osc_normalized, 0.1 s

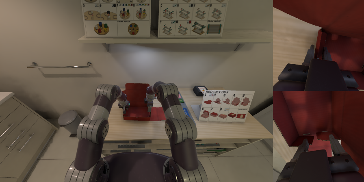R 543 -120 89, 2 -1 -100, 100 1 2, 70. L 555 106 54, 23 -1 -97, -4 -100 0, 28. Base. Camera 22 -1 801, 72 0 -69, -1 -100 0

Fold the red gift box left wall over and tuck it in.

[0.000, 0.000, 0.000, 0.000, 0.000, 0.000, -0.49, 0.000, 0.001, -0.002, 0.004, -0.004, 0.000, 0.85, 0.000, 0.000, 0.000]
